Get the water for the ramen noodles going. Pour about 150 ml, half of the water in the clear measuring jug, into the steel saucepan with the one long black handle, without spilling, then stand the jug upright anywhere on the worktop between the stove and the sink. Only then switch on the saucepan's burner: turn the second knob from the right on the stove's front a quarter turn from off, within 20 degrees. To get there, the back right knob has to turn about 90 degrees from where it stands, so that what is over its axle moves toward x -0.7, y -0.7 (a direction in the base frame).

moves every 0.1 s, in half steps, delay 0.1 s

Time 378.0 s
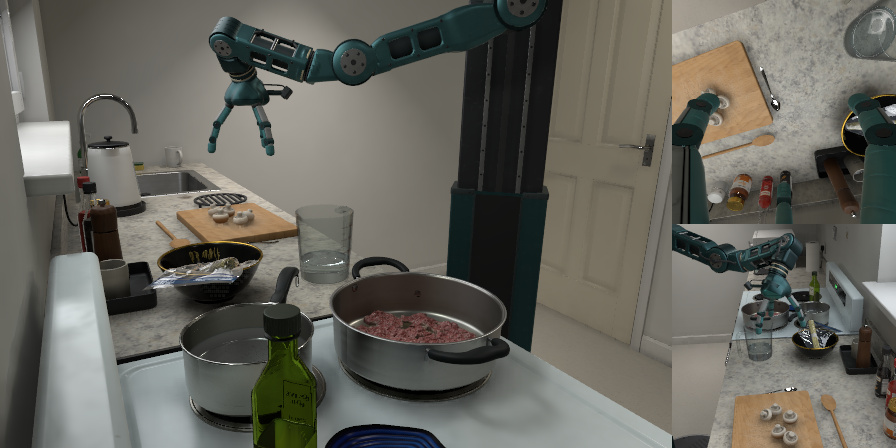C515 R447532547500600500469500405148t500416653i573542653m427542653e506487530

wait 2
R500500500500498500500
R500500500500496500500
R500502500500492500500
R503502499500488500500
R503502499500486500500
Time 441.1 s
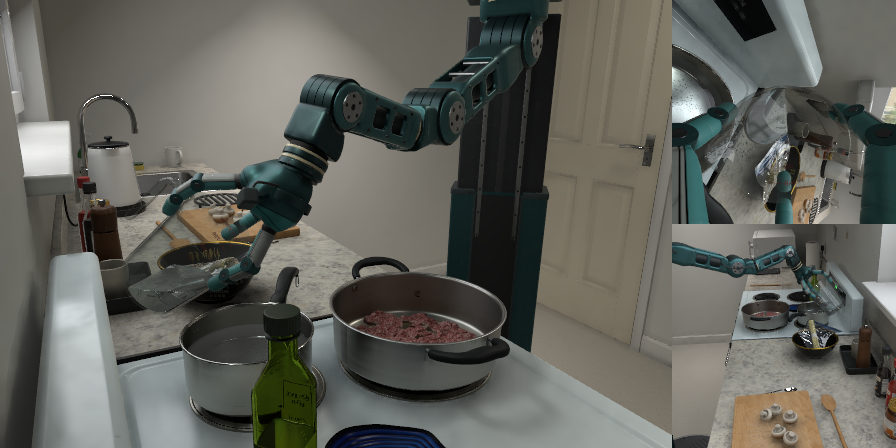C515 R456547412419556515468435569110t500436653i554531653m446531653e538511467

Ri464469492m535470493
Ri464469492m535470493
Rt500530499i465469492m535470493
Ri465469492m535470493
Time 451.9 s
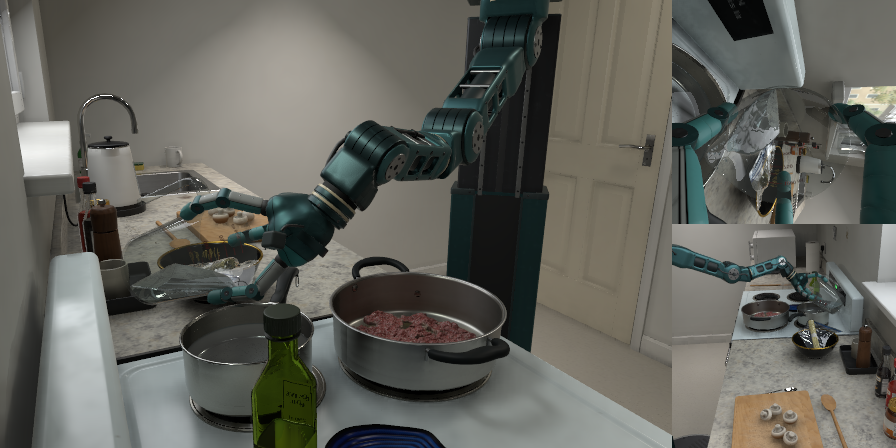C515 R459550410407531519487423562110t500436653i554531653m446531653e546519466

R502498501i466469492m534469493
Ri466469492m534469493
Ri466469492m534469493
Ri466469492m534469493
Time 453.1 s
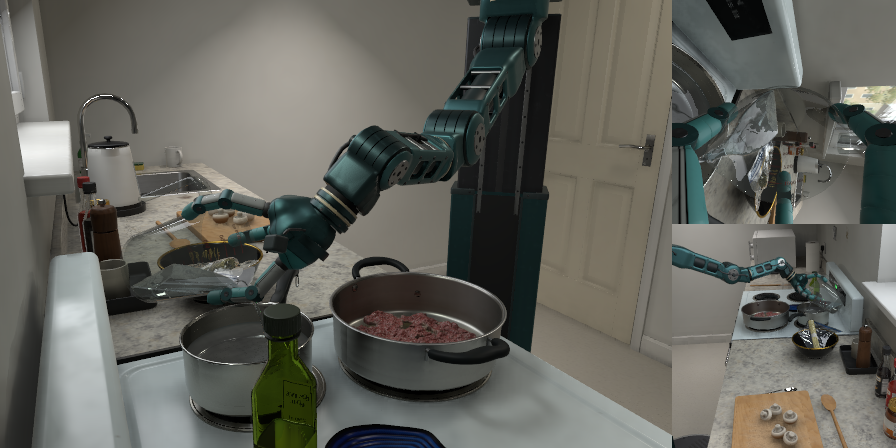C515 R459550411406528520489422561110t500436653i554531653m446531653e547519466

R494496503495500488500i466469492m534469493
R490494506493500483500i466469492m534469493
R490494506492500480500i466469492m534469493
R490490506492500477500i466469492m534469493
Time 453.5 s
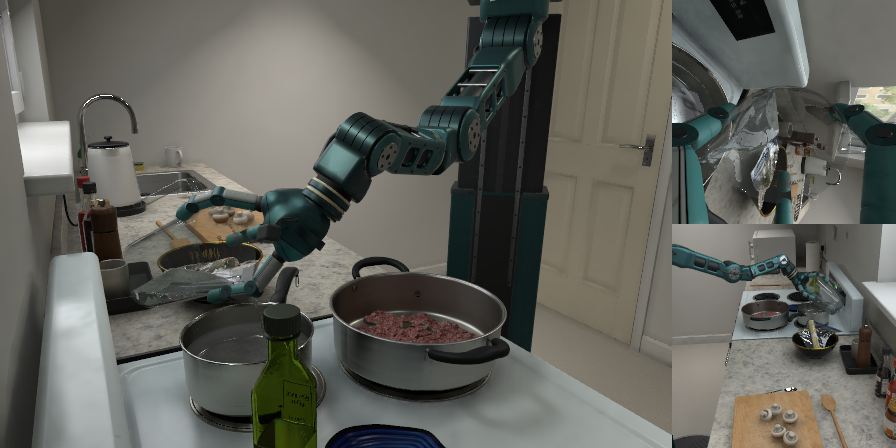C515 R458550411409538518482425564110t500436653i554531653m446531653e545518466

R489486503492500477500i466469492m534469493
R491484504492500480500t500530499i466469492m533469493
R495482504492500482500i466469492m533469493
R498482508493500483500t500529499i466469492m533469493
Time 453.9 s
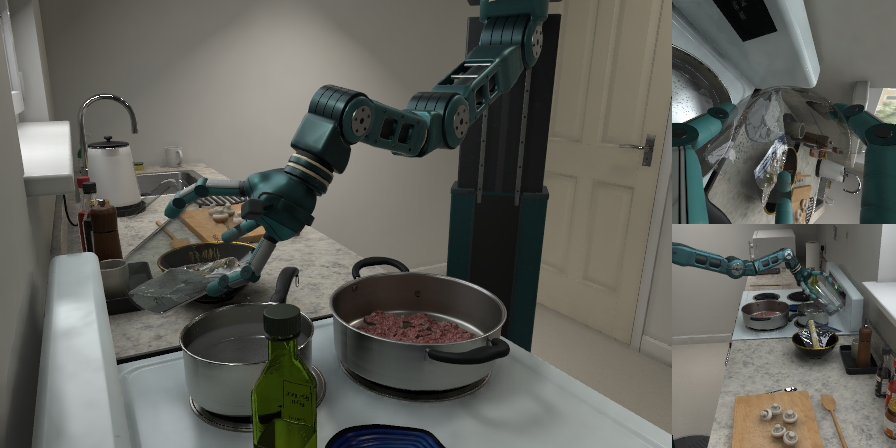C515 R456549412417553516470433568110t500436653i554531653m446531653e540512467

R501480507494500486500i466469492m534469493
R501484507496500486500i466469492m533469493
R500486504497500489500t500530499i466469492m533469493
R499490502498500492500i466469492m533469493
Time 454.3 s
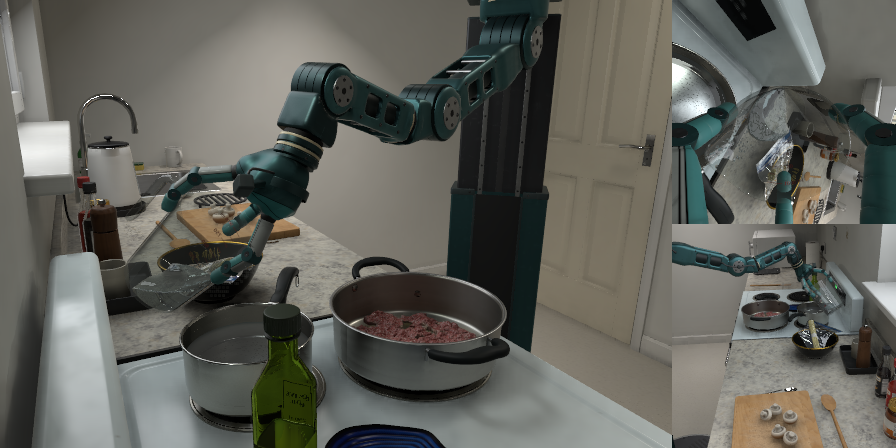C515 R456546413423563513463440571110t500436653i554531653m446531653e536509468

R501492503497500494500t500529499i466469492m533469493
Ri466469492m533469493
R500496500499500497500i466469492m533469493
R500498500t500530499i466469492m533469493
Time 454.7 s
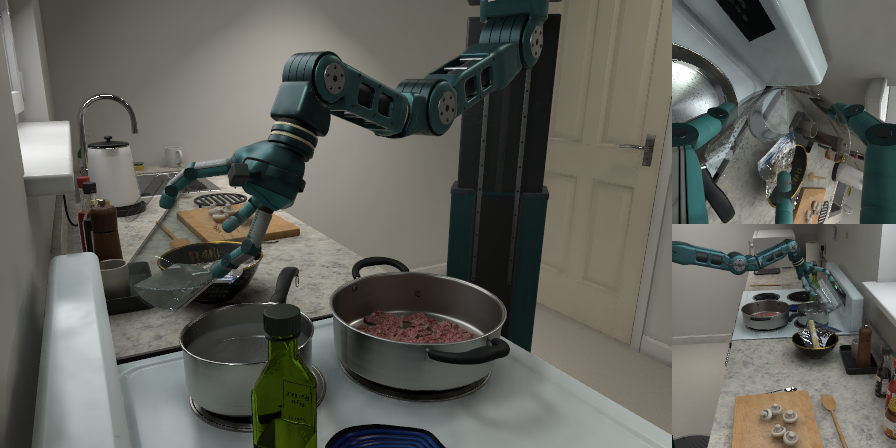C515 R456545413426566512460443572110t500436653i554531653m446531653e534507468

Ri466469492m533469493
R502498501t500529499i466469492m533469493
Ri466469492m533469493
Ri466469492m533469493
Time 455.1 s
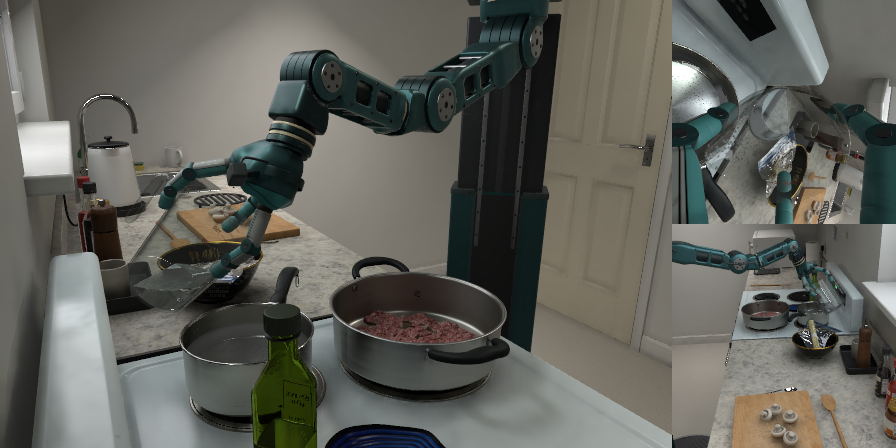C515 R455545413427567512460443572110t500436653i554531653m446531653e534506468

Rt500530499i466469492m533469493
Ri466469492m533469493
Rt500529499i466469492m533469493
Ri466469492m533469493
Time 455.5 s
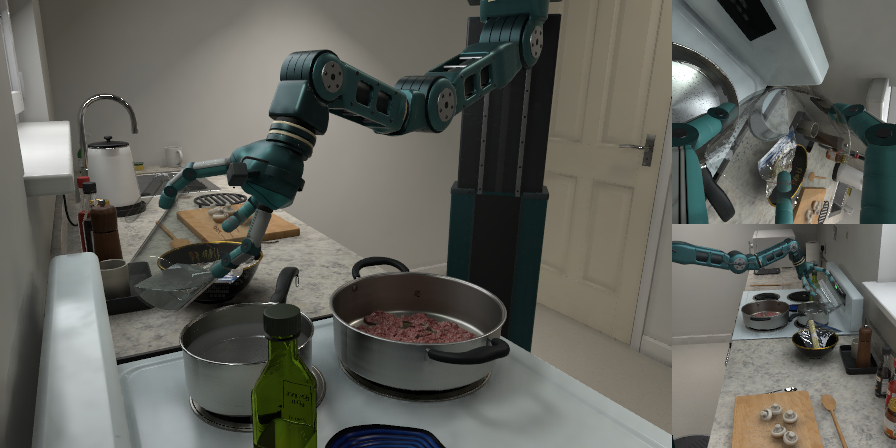C515 R456545413427567512460443572110t500436653i554531653m446531653e534506468

Ri466469492m533469493
Rt500530499i466469492m533469493
Ri466469492m533469493
Rt500529499i466469492m533469493
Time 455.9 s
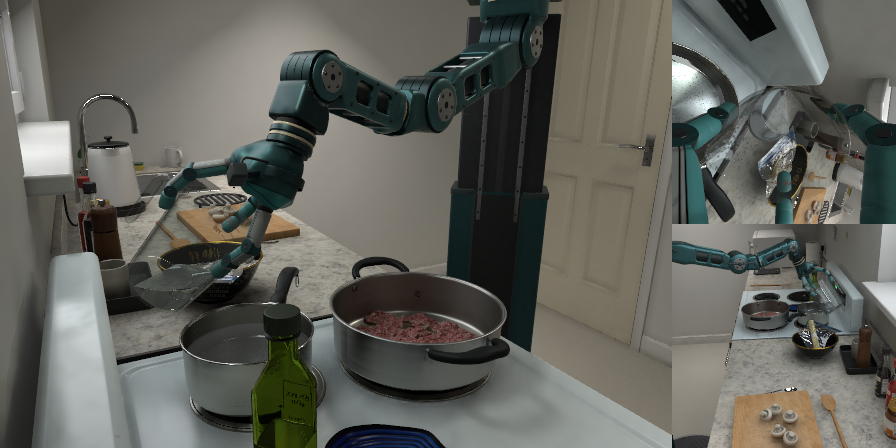C515 R456545413427567512460443572110t500436653i554531653m446531653e534506468

Ri466469492m533469493
Ri466469492m533469493
Rt500530499i466469492m533469493
Ri466469492m533469493
